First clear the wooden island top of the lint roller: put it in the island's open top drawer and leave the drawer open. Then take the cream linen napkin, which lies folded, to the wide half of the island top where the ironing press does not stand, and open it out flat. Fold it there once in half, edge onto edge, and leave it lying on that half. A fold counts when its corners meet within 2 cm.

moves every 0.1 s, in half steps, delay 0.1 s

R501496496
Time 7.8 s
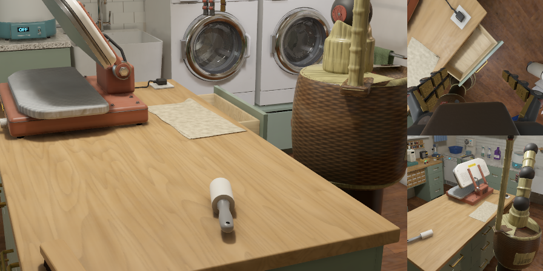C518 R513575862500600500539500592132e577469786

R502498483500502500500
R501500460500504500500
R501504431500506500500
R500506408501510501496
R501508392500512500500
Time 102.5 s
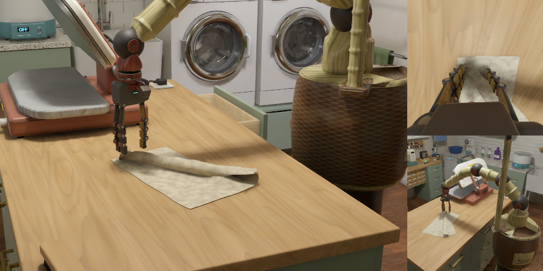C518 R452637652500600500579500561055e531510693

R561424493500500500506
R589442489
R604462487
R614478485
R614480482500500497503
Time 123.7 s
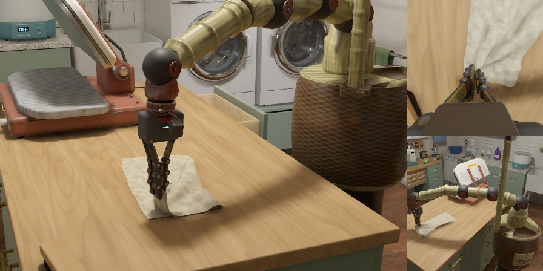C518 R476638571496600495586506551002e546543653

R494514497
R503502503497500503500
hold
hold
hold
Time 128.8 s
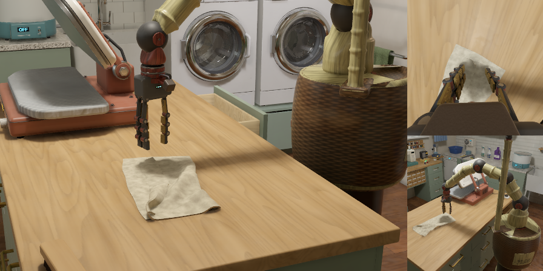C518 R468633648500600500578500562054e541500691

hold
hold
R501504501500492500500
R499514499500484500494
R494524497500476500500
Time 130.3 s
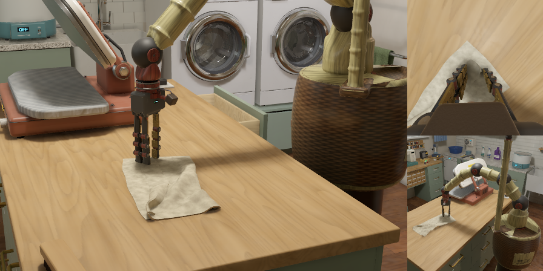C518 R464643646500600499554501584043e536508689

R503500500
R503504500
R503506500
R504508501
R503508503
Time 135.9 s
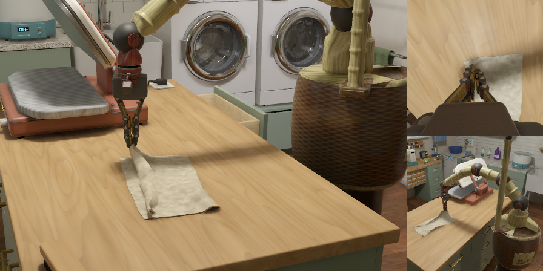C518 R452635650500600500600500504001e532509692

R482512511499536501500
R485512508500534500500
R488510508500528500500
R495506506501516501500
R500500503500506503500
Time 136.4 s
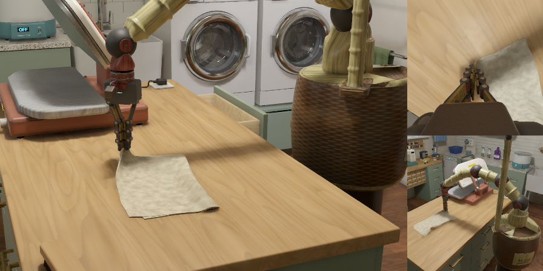C518 R447639652500600500597500475001e529514693

hold
hold
R503496503500500500500
hold
R501496501500502500500
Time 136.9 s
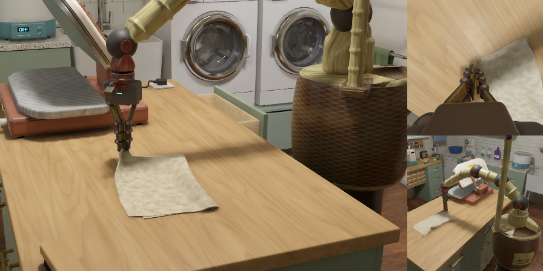C518 R447639653500600500597500474001e529514693

R492498500500506500500
R482502499500512500500
R479504500500516500500
R482504499500514500540
R489500500499508501540
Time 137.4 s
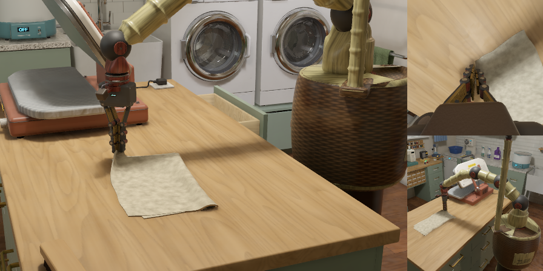C518 R443640652500600500594500466001e527518693

R499498501499502501540
R504496501500500500540
R504494501500500500540
R504496501500500500540
R504496501500500500537
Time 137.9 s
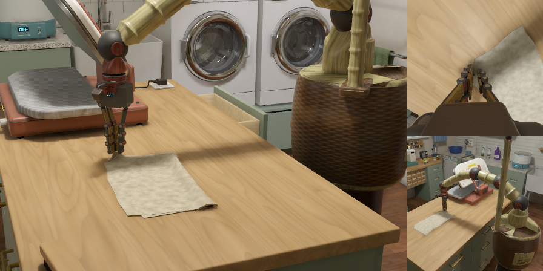C518 R442640652500600500593500464015e526520693

hold
hold
hold
hold
hold
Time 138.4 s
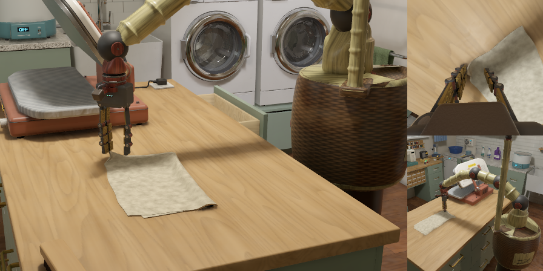C518 R442640652500600500593500464048e526520693

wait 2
R503468500500500500505
R504444498500498500511
R508438494499488501500
R517458491500476500515
R516478488500466500500
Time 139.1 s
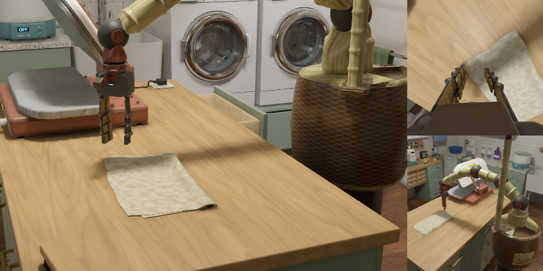C518 R443632651500600500595500469049e528515693

R516488485500462500517
R518494484500462500500
R519492485500464500503
R516492488500470500500
R512492492500480500500
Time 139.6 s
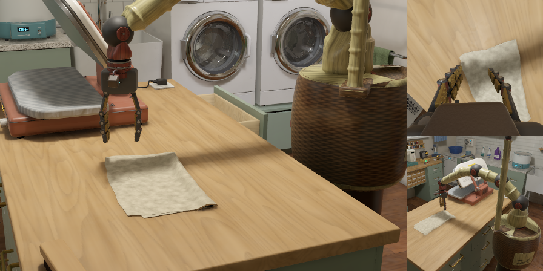C518 R446630647500600500600500501070e530512691

R507494498500490500500
R504496501
hold
hold
R507494477500496500495
R515492448500492500487
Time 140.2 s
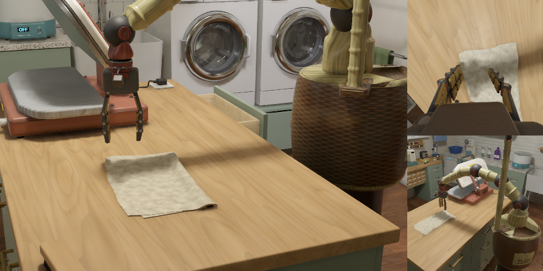C518 R447629646500600500600500508070e531511691

R522490420500490500500
R524490406500488500478
R525490398499486501500
R527492397499486501481
R528494398499486501500
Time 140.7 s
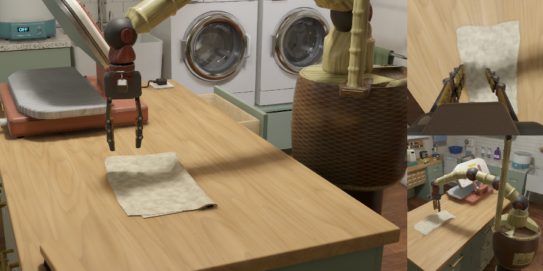C518 R451628626500600500598500518049e533518680

R528498398497486503490
R528502398495488506500
R528504395491490510488
R529508397489490512500
R530510400488490510489
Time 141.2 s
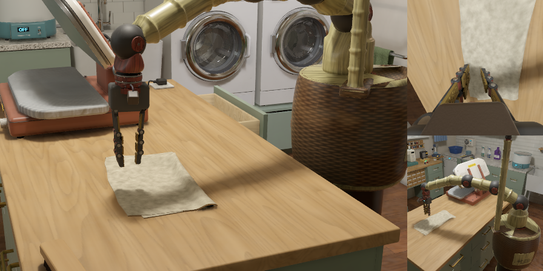C518 R457629598497600498596504529027e537529667

R527512405489490509500
R525512414489492509494
R520510437492494509500
R515504460493496507500
R509498484
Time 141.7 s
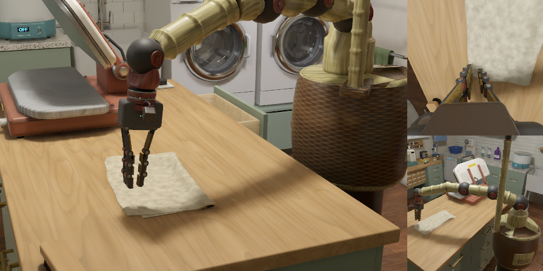C518 R462633574489599490592514536014e542541657

R507494498
hold
hold
R494518492495500512500
R485536481488500522500
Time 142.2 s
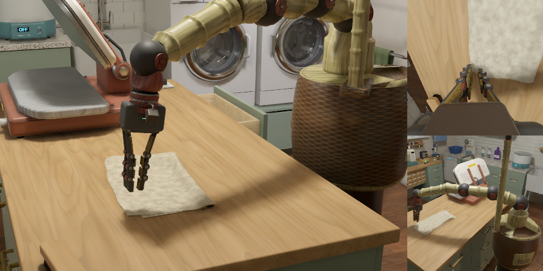C518 R463633572488598488592516536014e542542656

R485544478487500526500
R485532484487502523500
R494518492492502514500
hold
hold
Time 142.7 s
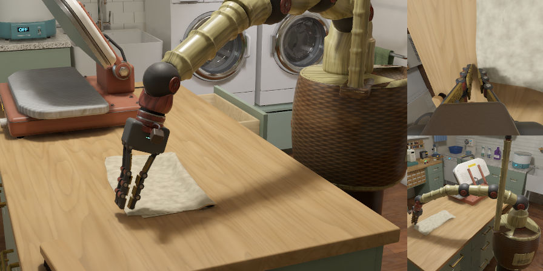C518 R459642567471594480588534533014e545541656

R504496504
hold
R504500504
R504504504
R504508504
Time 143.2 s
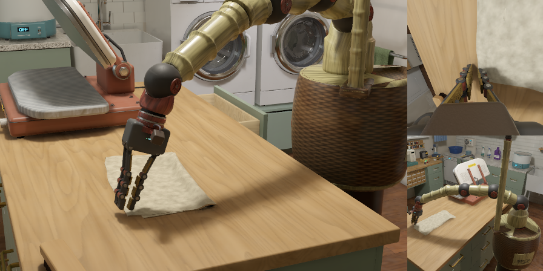C518 R458643567471593480588535533014e545541656

R503506503
R503506503
R504504504
R504496504
hold
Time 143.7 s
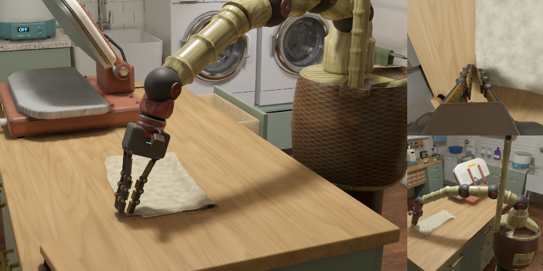C518 R458645567471593479588535533014e545543656

hold
hold
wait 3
R507496498
R510496493
R511496488
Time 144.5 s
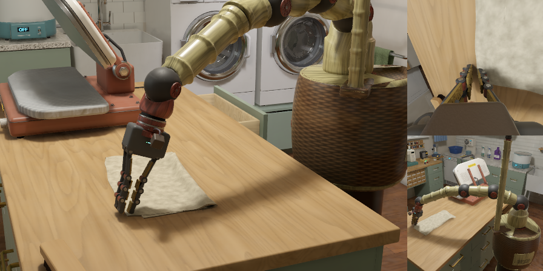C518 R458645567471593480588535533014e545543656

R511498488
R512498490
R511498491
R509496490
R509496490
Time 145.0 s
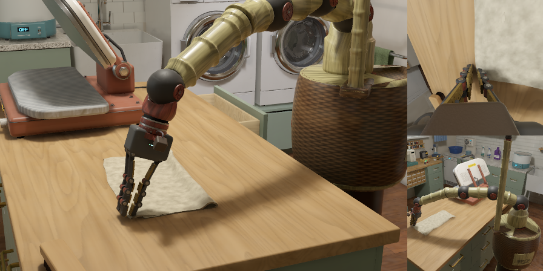C518 R460645563471593480588535533014e546546654

R510498495
hold
hold
R504496504
R504494504500498500506
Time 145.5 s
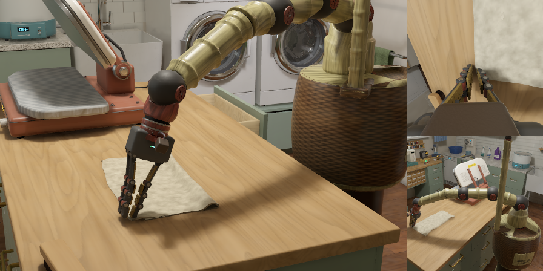C518 R461645561471593480588535533014e547547653

R509476505
R513452509500500500515
R516444515503490500500
R521460522508476500520
R522480526513466498500
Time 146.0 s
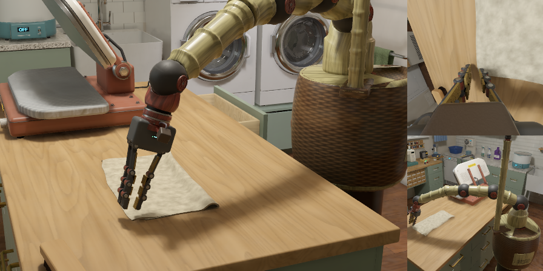C518 R462638562471594479587535536025e548539654

R521484525514464497514
R521486527513464495500
R522486529511464497516
R525486529514466497500
R527486527514466497514
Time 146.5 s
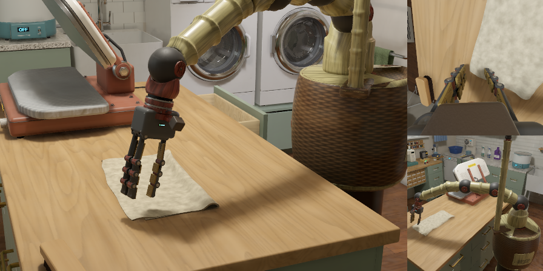C518 R467635569480596482571527565052e547531657

R525488526514464497500
R524492527514464497515
R524492527513464498500
R527494527511464497510
R527494527511464497500
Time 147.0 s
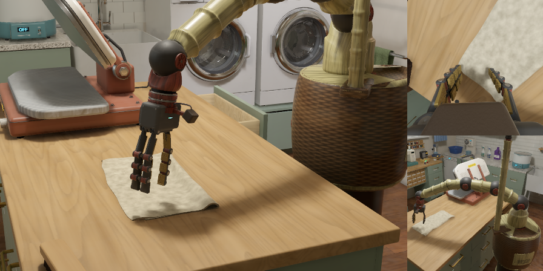C518 R473633575487598488547517587076e548527658

R525494526508464497504
R527498524508464497500
R527498524506464497506
R529502524506464497500
R527502524507464498506
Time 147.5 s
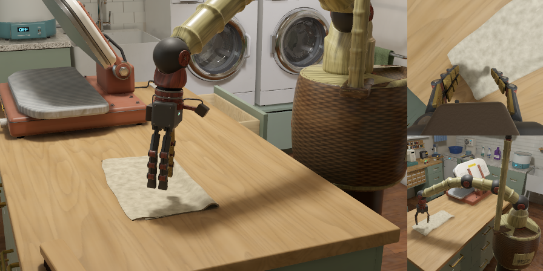C518 R479633581493599492516509598087e549522660

R528502523508462497500
R528506523508462497505
R528506523507464495500
R526504521506464497504
R525504520506466497500
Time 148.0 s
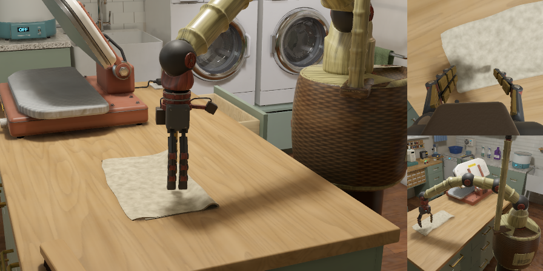C518 R485636587498600497483503598096e550519661

R522504517506472497500
R526508516504482498500
R532514518
R538518518
R535516515
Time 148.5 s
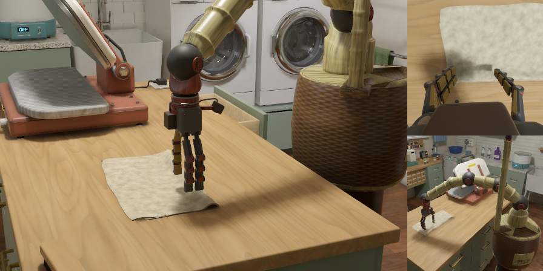C518 R492639591500600500463500593099e552516661

R529512513
R523508510
R523506510
R523508510
R522504509
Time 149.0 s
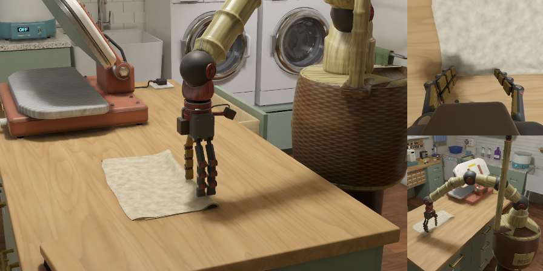C518 R498643594500600500463500593099e555513662

R520504508
R520504508
R519506509
R517504508
R516502506
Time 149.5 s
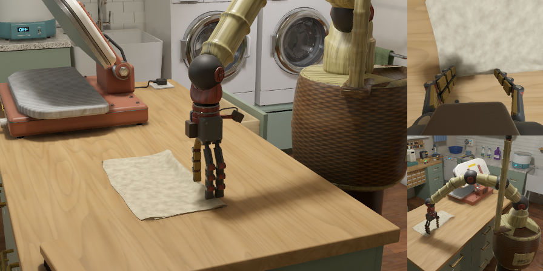C518 R503645596500600500463500593099e557512662

R516502506
R514502508
R512500505
hold
hold
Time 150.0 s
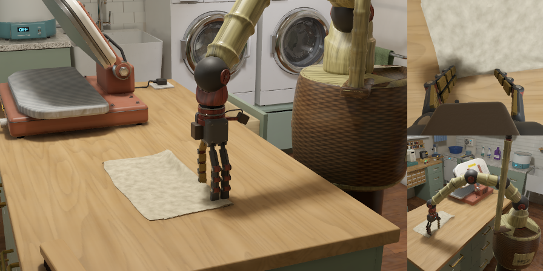C518 R506646597500600500463500593099e558511662

hold
R501476499500500500495
R501456493500500500490
R500450470499500499490
R501464449499500499475
R497478435499500499500
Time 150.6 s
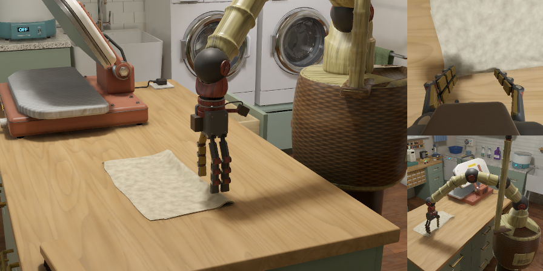C518 R506640594500600499463501593099e559508662

R496482431499500499466
R496482434497500497500
R497478438497500497475
R501482452497500497500
R503486464
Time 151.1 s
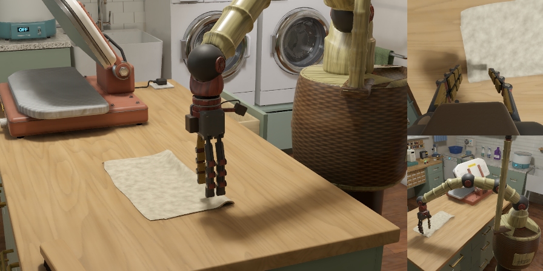C518 R504636577503600498463502593068e558518655

R502492483
hold
hold
hold
R504496504500508500500
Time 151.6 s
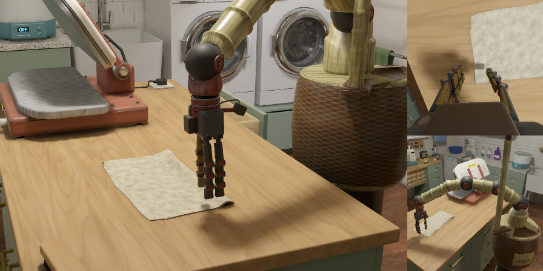C518 R504634572503600498463503593060e558521653

R506498505500518500500
R507498507500528500500
R509498511500536500500
R510498512501538501500
R509498511501538501500
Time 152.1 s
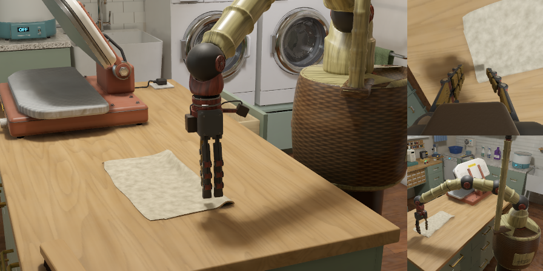C518 R505635573503600497481503598060e558520654

R509498511500538500500
R509498511500540500500
R509496511500540500500
R509496511501538501500
R510500512501538501500
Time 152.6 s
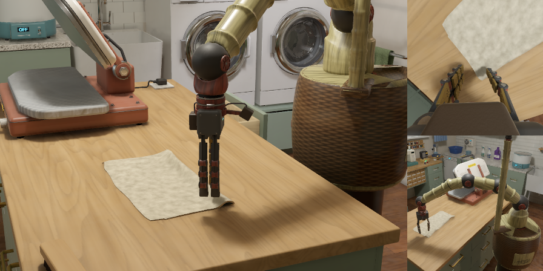C518 R506635575502600497516503599060e560516655

R509498511500540500500
R509498511500540500500
R509496511500538500500
R509498511501538501500
R509498511501538501500
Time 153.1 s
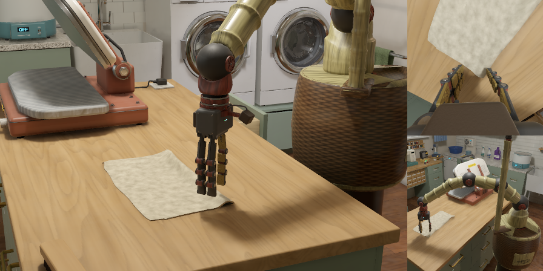C518 R508636578500600497550502587060e561514656

R509498511500538500500
R509498511500538500500
R509498511500540500500
R509500508503538500500
R507498507501534501500
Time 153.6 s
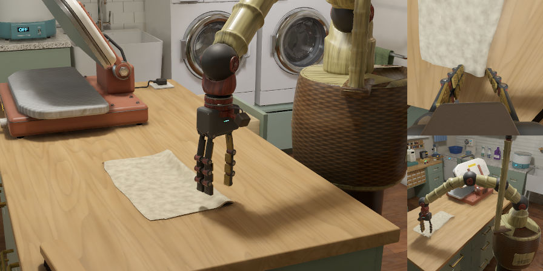C518 R509636580499600498577502564060e562512657

R506502505500530500500
R506512505500520500500
R506522505
R504518504
hold
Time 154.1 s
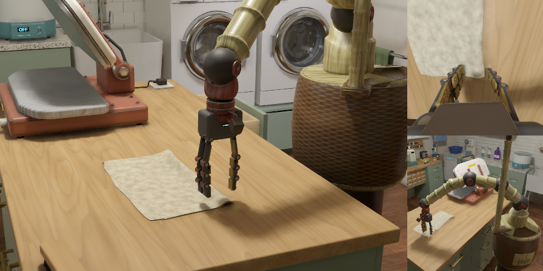C518 R510639582499600499589501546060e562513656

hold
hold
hold
R504500501
R504506501
R503510503
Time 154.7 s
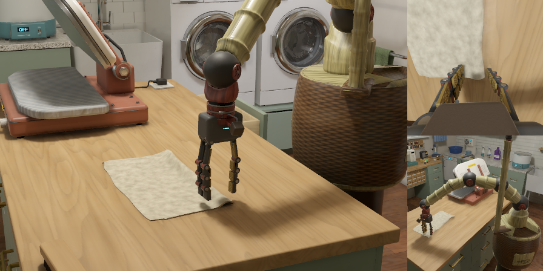C518 R510641582499600499589501546060e562513656

R503510503
R503508503
R504506501
R504506501
R503508503
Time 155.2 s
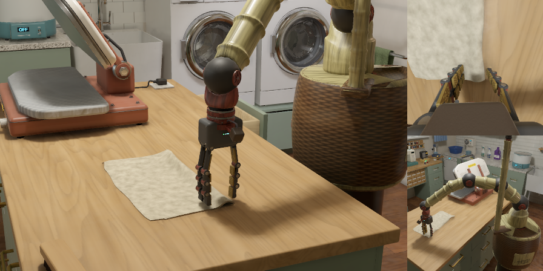C518 R510644582499600499589501546061e562515655

R503508503
R501508501
R503496503
hold
hold
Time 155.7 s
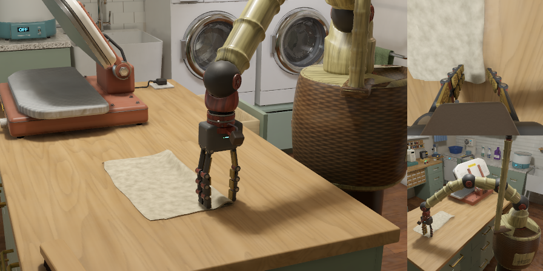C518 R510646582499600499589502546060e561516655

hold
hold
hold
R503496500500500500467
hold
R503498500
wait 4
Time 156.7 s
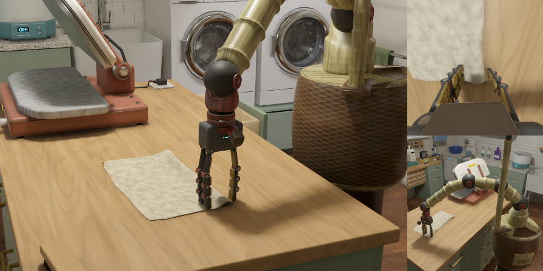C518 R510646582499600499589501546060e561517655

hold
hold
hold
hold
hold
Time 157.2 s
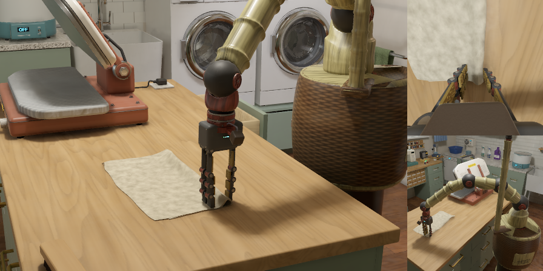C518 R510645582499600499589502546036e561516655

hold
hold
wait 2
R504500504500500500495
R507500504500500500490
R509500505
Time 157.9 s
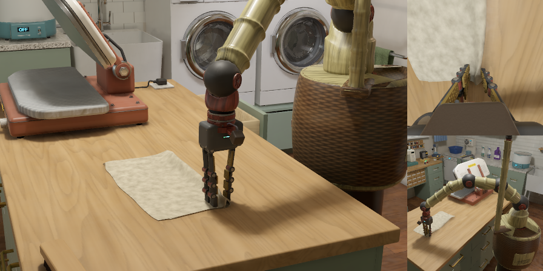C518 R511645582499600499589502546028e561516655

R509500505500500500490
R510500507500500500490
R509500505500500500492
hold
hold
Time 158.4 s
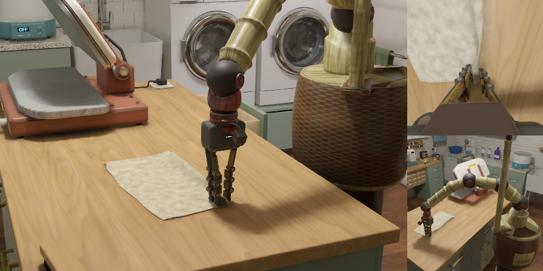C518 R512646582498600499589502546018e562515655

hold
hold
R509490505500500500506
R516482509500500500523
R528472514
R531462520500500500537
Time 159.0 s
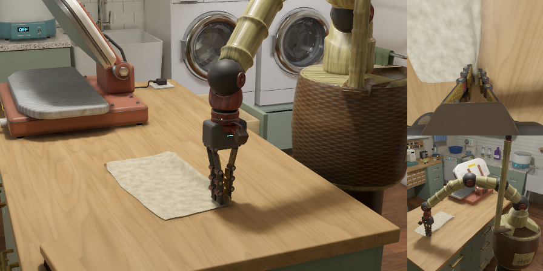C518 R513645583499600499589502546013e563513656

R518450530501502499500
R496440543501504499540
R473436556501506499500
R456436568501506499527
R445448577501506499500
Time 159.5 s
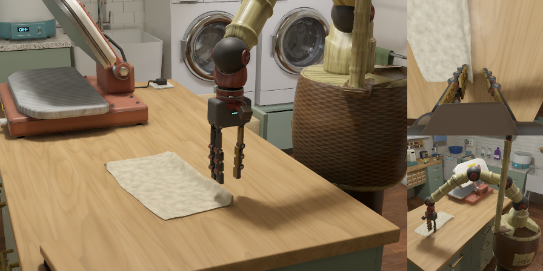C518 R515633592499600499590501544044e565501663

R440462583501504499500
R437480586501504499500
R436488585503504500500
R434496586
R434496586501502501500
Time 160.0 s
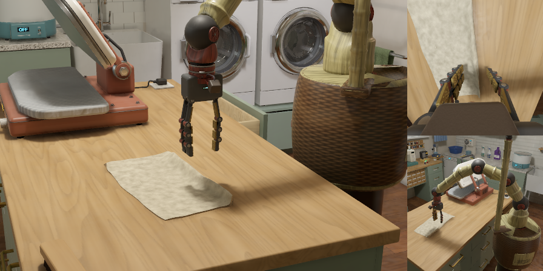C518 R499625613500600499591500540062e559493676

R436496588501504501500
R436494588
R436500588501504501500
R437506586
R443516583
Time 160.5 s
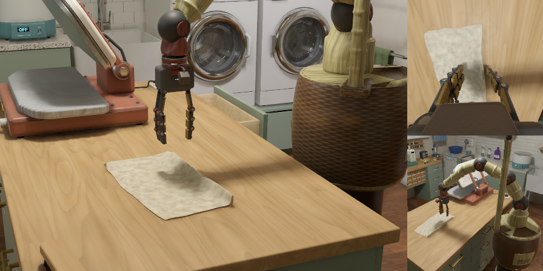C518 R481625636500600500593500538062e550493687

R451522574
R464522557
R478516539
R492508520
hold
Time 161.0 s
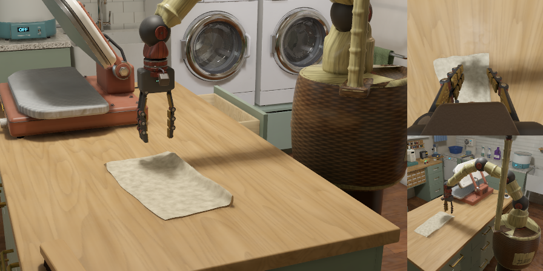C518 R469630653500600500593500537062e542496694

hold
hold
R497496500500482500500
R494496500500462500500
R490496499500442500500
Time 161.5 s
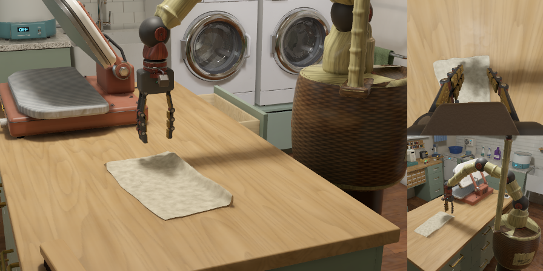C518 R469631653500600500591500541062e542496695

R489494498500428500503
R487494499499422501503
R487496499499420501500
R487496499500420500500
R487496496501420501500
